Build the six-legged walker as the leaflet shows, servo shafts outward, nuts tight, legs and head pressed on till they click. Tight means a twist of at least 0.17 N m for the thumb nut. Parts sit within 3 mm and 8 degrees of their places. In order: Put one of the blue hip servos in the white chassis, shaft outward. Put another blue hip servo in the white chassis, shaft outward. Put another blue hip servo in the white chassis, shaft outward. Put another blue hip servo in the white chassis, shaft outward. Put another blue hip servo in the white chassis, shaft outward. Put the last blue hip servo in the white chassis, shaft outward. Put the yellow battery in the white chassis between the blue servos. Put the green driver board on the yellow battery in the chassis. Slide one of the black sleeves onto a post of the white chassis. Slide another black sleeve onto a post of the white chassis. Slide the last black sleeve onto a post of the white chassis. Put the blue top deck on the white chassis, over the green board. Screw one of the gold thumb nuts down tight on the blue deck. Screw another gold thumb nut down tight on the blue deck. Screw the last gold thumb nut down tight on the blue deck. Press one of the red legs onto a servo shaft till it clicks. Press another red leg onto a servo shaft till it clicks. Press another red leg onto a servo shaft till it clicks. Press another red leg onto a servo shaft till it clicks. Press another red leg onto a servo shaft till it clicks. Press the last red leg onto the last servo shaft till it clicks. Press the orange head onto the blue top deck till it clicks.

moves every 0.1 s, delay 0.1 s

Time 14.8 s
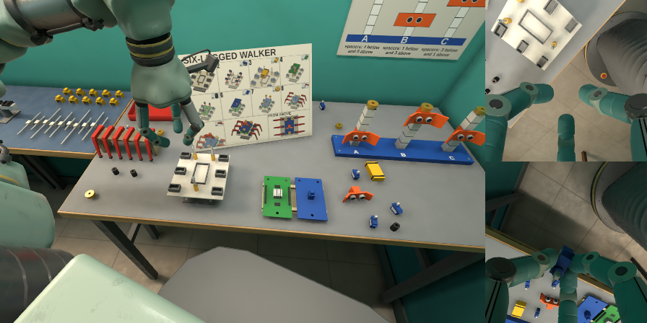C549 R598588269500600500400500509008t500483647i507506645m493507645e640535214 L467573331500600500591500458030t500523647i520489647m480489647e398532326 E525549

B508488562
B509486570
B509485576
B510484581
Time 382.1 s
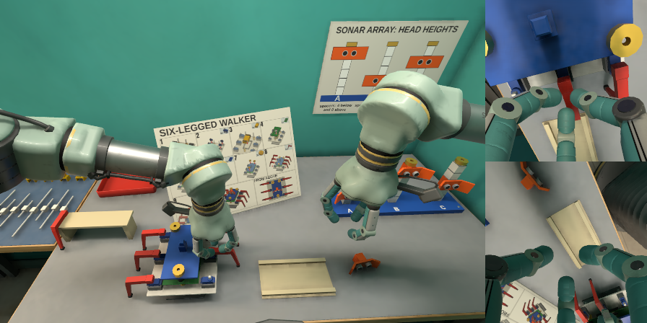C539 R550592319500600500416500446031t500477647i520511647m480512647e617544301 L482621324501600503463498593009t500512647i511494647m489494647e419538302 E487538

L492500501497480500500t500495500i495503500m504502500e497505500
L494502501498486500500t500495500i495503500m505502500e497506500
L496505500t500495500i495503500m505503500
L498508499t500498500i498501499m503502500
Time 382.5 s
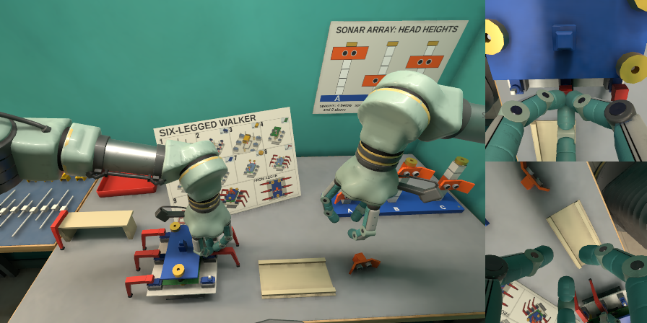C539 R550592319500600500416500446031t500477647i520511647m480512647e617544301 L480622325500600500447500585000t500508647i507496648m492495647e417539302 E487538

L499510499t500495498i493504497m506503497
L499513499t500492496i490506495m509505495
L499515499t500488494i484509491m514508491
Lt500485491i481511487m518510487
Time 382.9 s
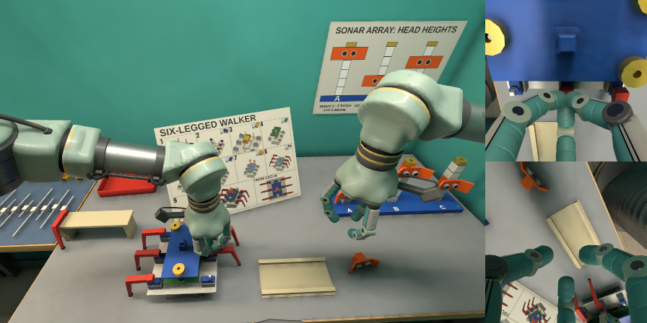C538 R550592319500600500416500446031t500477647i520511647m480512647e616544302 L480622326500600501446500584000t500507647i506497647m494496647e417540303 E487538

L499514499t500485492m517510488
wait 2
L500506499t500489493i484509490m514509490
L500499499t500500497i496503495m503503495
L500493499t500512499i509495499m491495499
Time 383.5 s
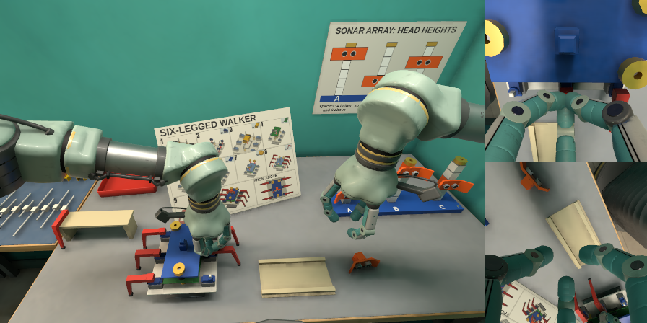C538 R550592320500600500416500446031t500477647i520511647m480512647e617544302 L480622326500600500446500584000t500506646i506497646m494496646e418540303 E487538

L499485499500501500500t500515501i513492501m487493501
L494469499500503500500m488493502
L486456500500508500500t500507501
L468455505500518499500i503498500
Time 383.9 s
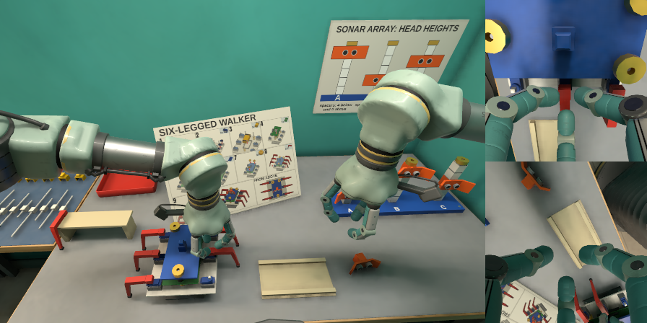C539 R549592319500600500416499446031t500477647i520511647m480512647e616544301 L479617325500600500448500585024t500520647i517490647m483490647e416534301 E487538

L449463510500529500500
L433480515500537500500
L425493516500541500500
L422501517500543500500
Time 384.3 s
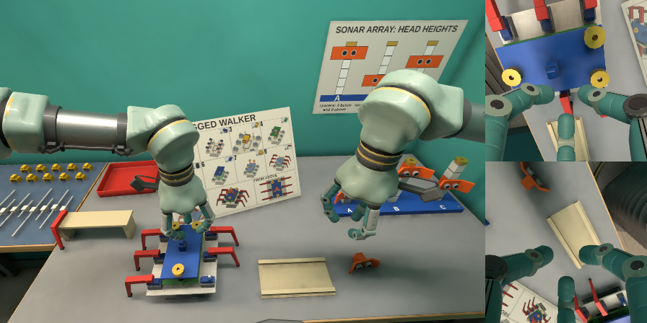C539 R549592319500600500416500446031t500477647i520511647m480512647e616544301 L463606329500600500477500597028t500522647i519489646m481489647e402528294 E487538

L422504516500544500500
L422505516500545500500
L422506516501545500500
L422506516501545500500
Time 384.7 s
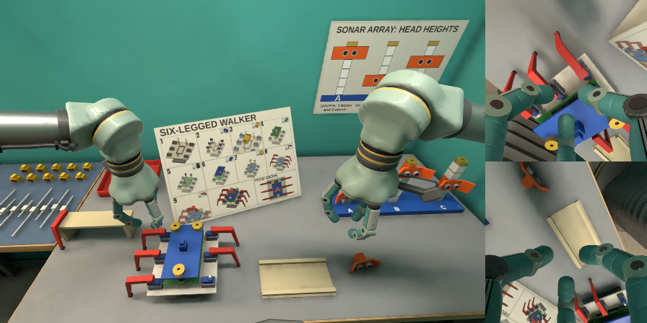C539 R550592319500600500416500446031t500477647i520511647m480512647e617544301 L438608335500600500526500597028t500522647i519489646m481489647e389529285 E487538

L422506517501544500500
L422505517500544500500
L422506517500544501500
L422505516500545501500
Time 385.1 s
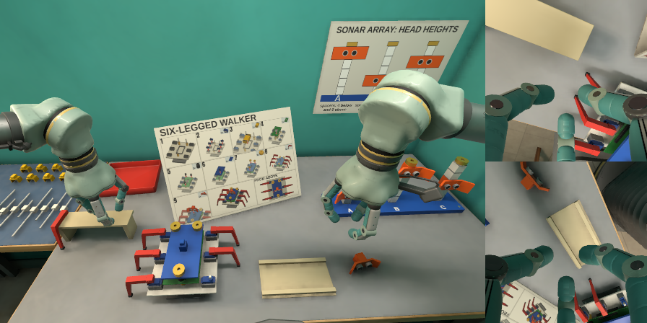C539 R550592319500600500416500446031t500477647i520511647m480512647e617544301 L413610341501600500569500573028t500522647i519489646m481489647e382532280 E487538

L422506516501545501500
L424506515501544500500
L428507514501541500500
L442508512501534500500
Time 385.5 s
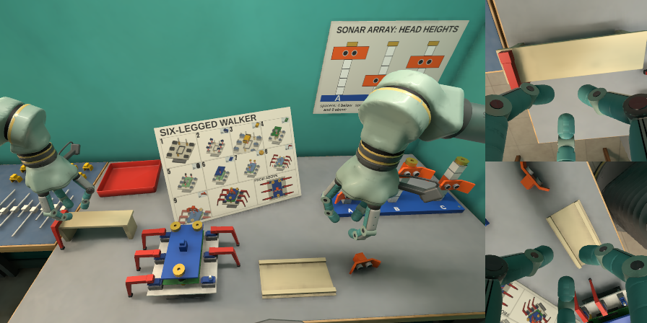C539 R550592319500600500416500446031t500477647i520511647m480512647e617544301 L387612347501600500595500531028t500522647i519489646m481489647e380536279 E487538

L459509508500525501500
L478507504500514501500
L490503501
hold
